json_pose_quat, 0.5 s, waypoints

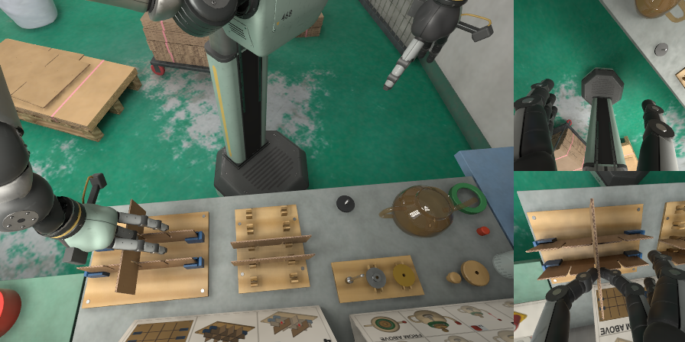R 238 -635 152, 8 10 -99, 64 76 13, 0, tips 0 -9 144, 23 77 145, 0 5 147, -23 77 145. L 405 67 270, 0 0 -100, 0 -100 0, 126, tips 0 76 145, 23 -74 147, 0 -74 147, -23 -74 147. Base. Camera 520 -529 673, -35 34 -87, 70 71 -1
{"right": {"position": [0.238, -0.635, 0.152], "rotation": [0.019, 0.340, 0.938, 0.061], "gripper": 0.000, "thumb": [0.000, -0.009, 0.144], "index": [0.023, 0.077, 0.145], "middle": [0.000, 0.005, 0.147], "ring": [-0.023, 0.077, 0.145]}, "left": {"position": [0.405, 0.067, 0.270], "rotation": [0.001, -1.000, 0.000, 0.001], "gripper": 0.126, "thumb": [0.000, 0.076, 0.145], "index": [0.023, -0.074, 0.147], "middle": [0.000, -0.074, 0.147], "ring": [-0.023, -0.074, 0.147]}, "base": [0.000, 0.000, 0.000]}

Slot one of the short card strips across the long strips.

{"right": {"position": [0.238, -0.635, 0.139], "rotation": [0.019, 0.341, 0.938, 0.060], "thumb": [0.000, 0.005, 0.137], "middle": [0.000, -0.019, 0.133], "ring": [-0.023, 0.078, 0.145]}, "left": {"rotation": [0.000, -1.000, 0.000, 0.001]}}
